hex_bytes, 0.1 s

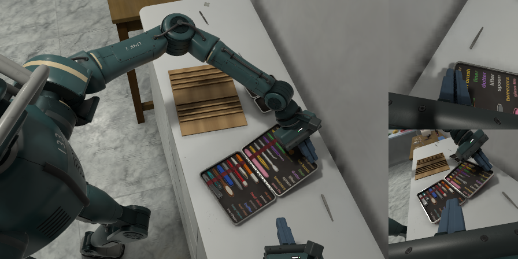R 203 820 262, -5 40 91, 100 -1 5, 0. L 328 899 475, 52 73 -45, -81 27 -52, 2. Base. Camera 1747, 1 85 53, 100 -1 0

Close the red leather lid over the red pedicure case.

800800800800800800FF68588117A08AF8008A5FFF800800800
